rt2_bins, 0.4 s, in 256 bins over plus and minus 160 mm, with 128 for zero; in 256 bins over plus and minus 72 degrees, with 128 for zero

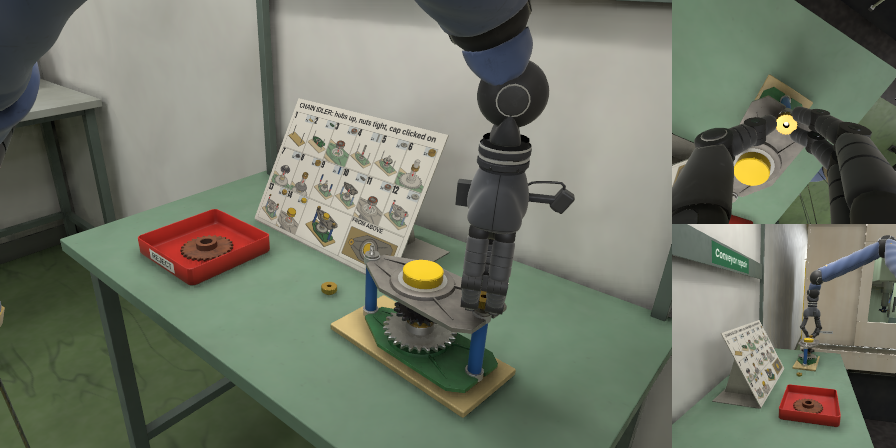R 159 -871 160, 0 0 -100, -97 24 0, 18, tips 0 -21 176, 15 19 177, -15 19 177. Base. Camera -477 -731 562, 90 8 -44, 9 -100 0

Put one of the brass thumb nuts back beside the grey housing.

0 126 126 128 128 128 52 250 128 128 128 128 128 128 128 128 128 128 128 128
